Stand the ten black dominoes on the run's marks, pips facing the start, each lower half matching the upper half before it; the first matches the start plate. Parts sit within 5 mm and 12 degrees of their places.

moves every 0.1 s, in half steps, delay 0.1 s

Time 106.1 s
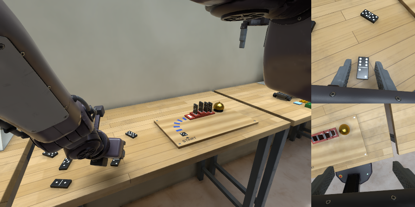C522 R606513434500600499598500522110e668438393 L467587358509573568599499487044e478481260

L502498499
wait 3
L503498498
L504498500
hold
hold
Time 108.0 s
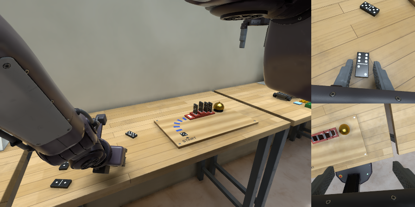C522 R606513434500600499598500522110e668438393 L468593357509573568599500487038e475483263

hold
L502500499500500500497
hold
L502500499500500500497
hold
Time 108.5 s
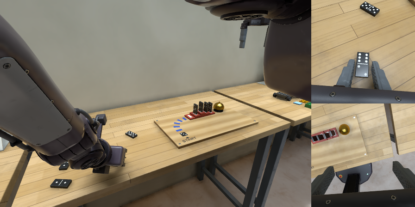C522 R606513434500600499598500522110e668438393 L468593357509573568599500488032e475483263

L502500499500500500497
hold
L503500501500500500497
hold
L502500499500500500497
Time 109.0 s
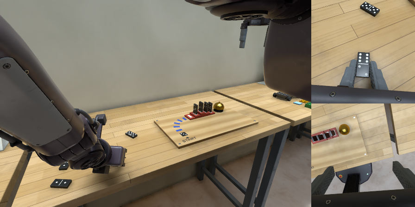C522 R606513434500600499598500522110e668438393 L468593357509573568599500488024e475483263

hold
L502500499500500500497
hold
L503500498500500500497
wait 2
L503490501
L503478501499500498500e510496489
L509464506497496495500
L515454512495492489500
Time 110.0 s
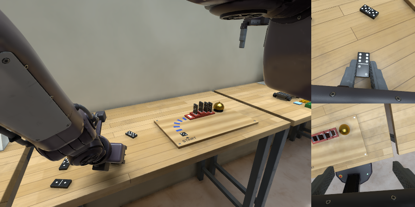C522 R606513434500600499598500522110e668438393 L468590358509573567599498488024e476482262

L525454522494486478500
L533456531492482472500
L535464535491480470500
L533470534489480471500e488512512
L530474531489480471500
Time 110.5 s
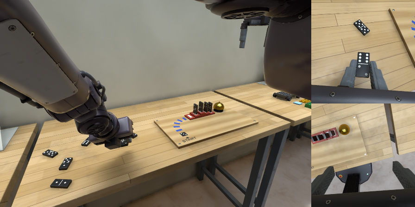C522 R606513434500600499598500522110e668438393 L475579365516576563597475505024e477480261

L530476531489480471500
L530478531488480470500
L530480531487480471500
L533482531488480472500
L536484532486478473500e476514534
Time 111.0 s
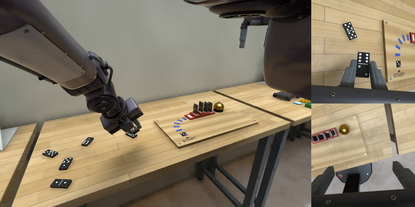C522 R606513434500600499598500522110e668438393 L483573374526577558583452527024e473483266

L534486533485478472500
L534488533485478472500
L534488533484480474500
L535488535484480474500
L534490533484478474500
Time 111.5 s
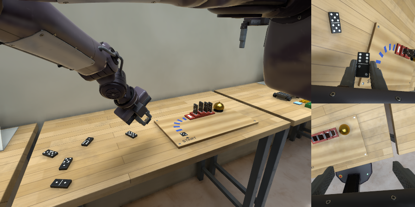C522 R606513434500600499598500522110e668438393 L493570384534578553561439550024e466485276

L533492531484478474500
L535492530483480475500
L535492530482480474500
L533492531482478474500
L536494532481478477500
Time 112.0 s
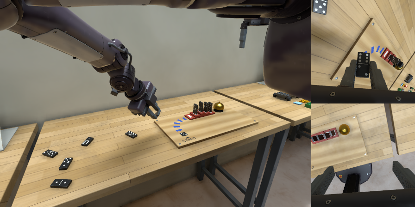C522 R606513434500600499598500522110e668438393 L502568393543577547533438571024e460484290

L538494531481478477500
L538494528481480477500
L538496531479480478500
L538498535478480476500
L538498535478480476500
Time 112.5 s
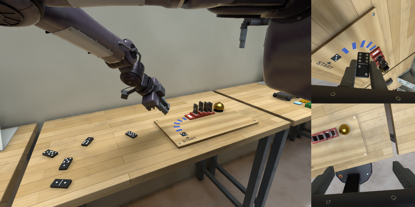C522 R606513434500600499598500522110e668438393 L512568402552575541504450586024e457482306

L538500535477480479500
L540504534477480479500
L541506536477480479500
L543508535476480480500
L546510537476480480500
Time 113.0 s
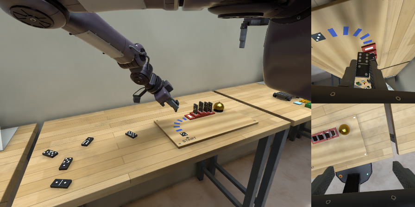C522 R606513434500600499598500522110e668438393 L523569412560572535478473594024e458482323

L549516542476480480500
L552520546477482481500
L548526541482486485500
L541530533489490490500e525520555
L530530522495496496500
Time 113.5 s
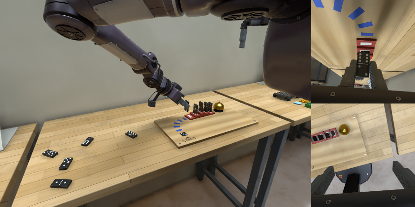C522 R607513434500600499598500522110e668438393 L537575423566568530460498592024e463487341

L517524513
L510520505
L508514502
hold
L502500499
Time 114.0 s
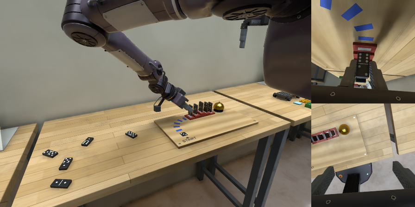C522 R607513434500600499598500522110e669438393 L541581426567568530459500591024e467490348

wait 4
L499498498
hold
hold
L501498497
hold
hold
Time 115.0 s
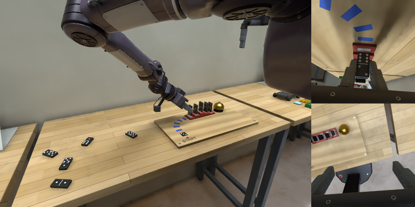C522 R607513434500600499598500522110e669438393 L540581426567568530459499591024e467490348

L502500499
L502502499
L503504501
L503504501
hold
L501500497
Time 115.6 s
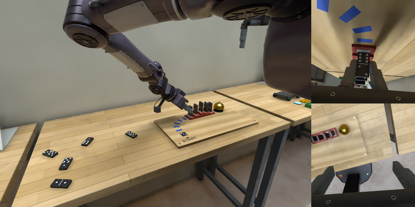C522 R607513434500600499598500522110e669438393 L541583427567568530459499591024e467491348

L501500497
L501502497
hold
hold
L502500499
hold
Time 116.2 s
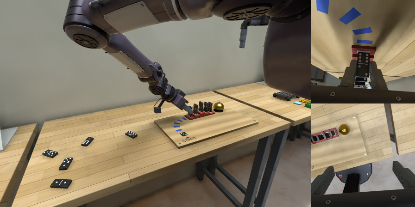C522 R607513434500600499598500522110e669438393 L540583427567568530459499591024e467491348

L501502497
hold
hold
L502498499
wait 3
L501498497
hold
L501498497500500500520
hold
hold
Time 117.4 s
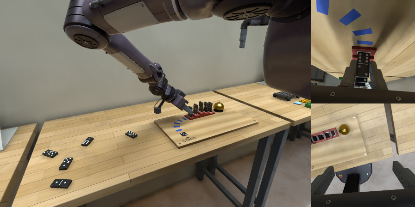C522 R607513434500600499598500522110e669438393 L541583427567568530459499591024e467492348

hold
hold
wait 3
L501498497
L497494495
L491488494
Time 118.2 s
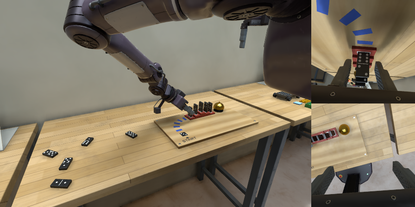C522 R607513434500600499598500522110e669438393 L540583427567568530459499591044e467492348

L483482492
L479478489
L478476488
L482480490
hold
